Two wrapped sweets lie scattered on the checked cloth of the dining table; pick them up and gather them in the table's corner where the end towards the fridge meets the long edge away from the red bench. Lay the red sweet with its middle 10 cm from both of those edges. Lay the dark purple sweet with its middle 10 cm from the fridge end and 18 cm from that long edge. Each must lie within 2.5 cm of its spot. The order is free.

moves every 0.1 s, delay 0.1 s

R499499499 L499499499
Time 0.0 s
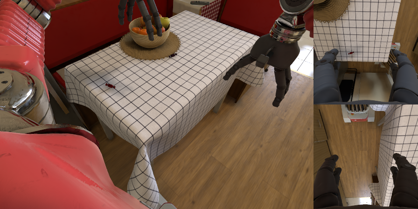C551 R568586336500600500429500570126t518426647i518574647m482574647r482426647e590553261 L484567386499600500571500430126t518574647i518426647m482426647r482574647e417542353

R499498499 L503502504t500496500i500504500m500504500r500496500
L508508513501501499500t500493500i500508500m500508500r500492500
R500498500 L515517523503502497500t500490500i500510500m500510500r500490500
L521525532505503495500t500489500i500510500m500510500r500490500
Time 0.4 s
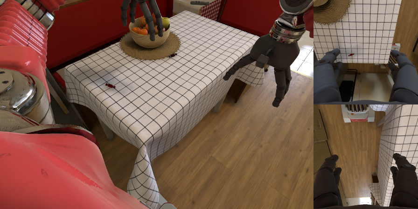C551 R568586336500600500429500570126t518426647i518574647m482574647r482426647e590553261 L486570390500600501571500429120t518569647i518432647m482432647r482568647e419543353

L526531538507504494500t500491500i500510500m500510500r500490500
L529534543508504493500t500493500i500511500m500511500r500489500
L530535544509505492500t500495500i500511500m500511500r500489500
L529535542510505491500t500495500i500511500m500511500r500489500
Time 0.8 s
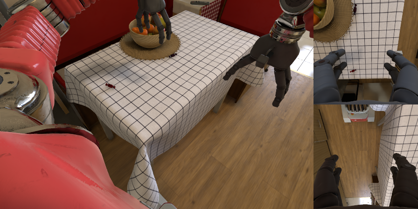C551 R568586336500600500429500570126t518426647i518574647m482574647r482426647e590553261 L497583406509599509567501426097t518557647i518445647m482445647r482555647e426548356

L528535542511505491500t500494500i500511500m500511500r500489500
L526534541511505491500t500493500i500511500m500511500r500489500
L527534542511505491500t500492500i500512500m500512500r500488500
L527535542511505492500t500491500i500512500m500512500r500488500
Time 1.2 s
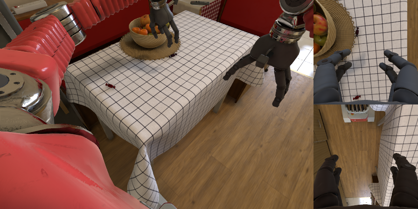C551 R568586336500600500429500570126t518426647i518574647m482574647r482426647e590553261 L510600426523595522561504421073t518549647i518459647m482459647r482541647e437556358

L528535542510505493500t500491500i500511500m500511500r500489500
L526534540509504494500t500491500i500505500m500505500r500495500
L523529535507502495500t500491500i500505500m500505500r500495500
L518522527506501496500t500491500
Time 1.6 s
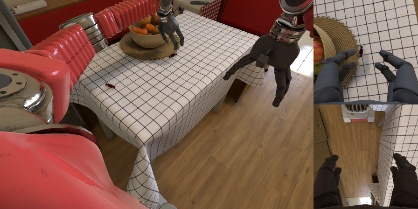C551 R568586336500600500429500570126t518426647i518574647m482574647r482426647e590553261 L520613441531590530557507418055t518539647i518468647m482468647r482532647e448560358

L512512517504501498500t500495500
hold
Lt500494499i500509498m500509498r500491498
Lt500497500i500500499m500500499r500500499
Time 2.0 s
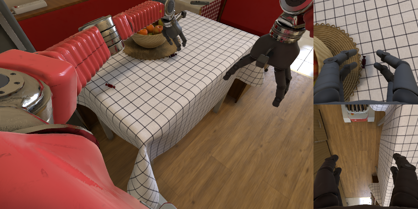C551 R568586336500600500429500570126t518426647i518574647m482574647r482426647e590553261 L524618447533588533556509418043t518532647i518472647m482472647r482528647e460562358

Li500499500m500499500r500501500
hold
hold
L500496500i500499500m500499500r500501500
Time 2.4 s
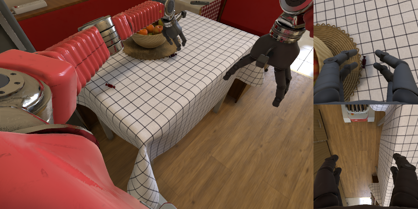C551 R568586336500600500429500570126t518426647i518574647m482574647r482426647e590553261 L524618447533588533556509418042t518529647i518471646m482471646r482529646e460562358

hold
hold
hold
L498509501500497499500t500497500i500502500m500502500r500498500
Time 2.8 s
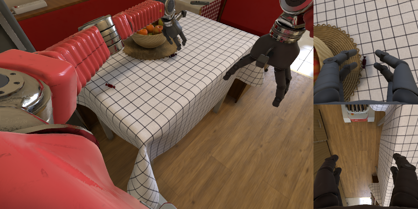C551 R568586336500600500429500570126t518426647i518574647m482574647r482426647e590553261 L524617447533588533556509418042t518529647i518471646m482471646r482529646e460562358

L496520503500495499500t500494500i500505500m500505500r500495500
L495527504500495500500
L496527504501496500500t500499500i500501500m500501500r500499500
L497522502t500491497i500512497m500512497r500488497
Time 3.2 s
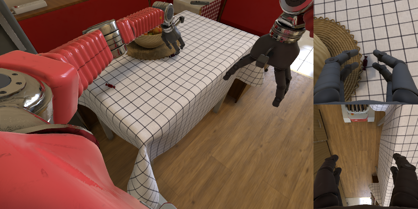C551 R568586336500600500429500570126t518426647i518574647m482574647r482426647e590553261 L523626448532588535561509421033t518524647i518475646m482475646r482525646e462564357

L497515501t500499500i500501500m500501500r500499500
L498507500t500495499i500506499m500506499r500494499
Lt500504501i500496501m500496501r500504501
Lm500497501
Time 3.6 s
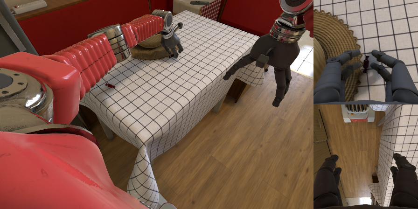C551 R568586336500600500429500570126t518426647i518574647m482574647r482426647e590553261 L522631449532588536562509422024t518520646i518480646m482480645r482520646e465567357

Li500497501r500503501
Lm500497502
Lm500497501
Lm500496501
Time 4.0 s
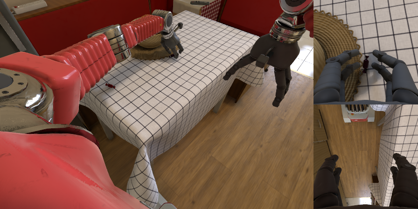C551 R568586336500600500429500570126t518426647i518574647m482574647r482426647e590553261 L523631449532588536562509422031t518523646i518477646m482478646r482523646e465567357

Lm500496501
hold
hold
hold
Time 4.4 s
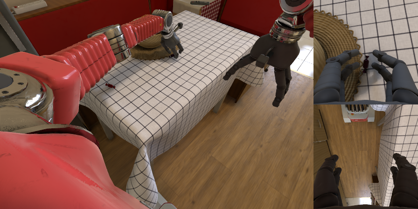C551 R568586336500600500429500570126t518426647i518574647m482574647r482426647e590553262 L522631449532588536562509422031t518523646i518477647m482477646r482523647e465567357

Lm500497501
hold
hold
Lt500497500i500503500m500502500r500497500
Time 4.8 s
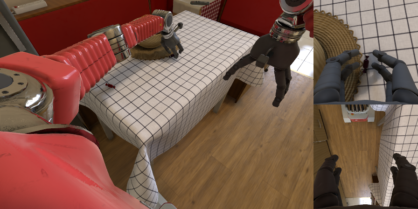C551 R568586336500600500429500570126t518426647i518574647m482574647r482426647e590553262 L522631449532588536562510422031t518523646i518477647m482477646r482523647e465567357

Lt500494500i500506500m500506500r500494500
Lt500491500i500510500m500510500r500490500
Lt500490500i500511500m500512500r500489500
Lt500498500i500504499m500504499r500496499
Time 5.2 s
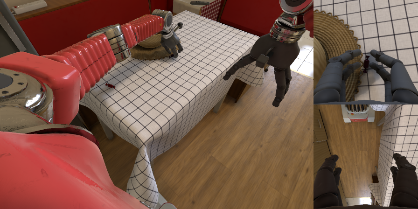C551 R568586336500600500429500570126t518426647i518574647m482574647r482426647e590553262 L522631449531588536562510422014t518515646i518485647m482482647r482515647e465567357

Lt500493498i500510496m500511496r500490496
Lt500489495i500516492m500517492r500483492
Lt500485494i500520491m500521491r500479491
Lt500490495i500514494
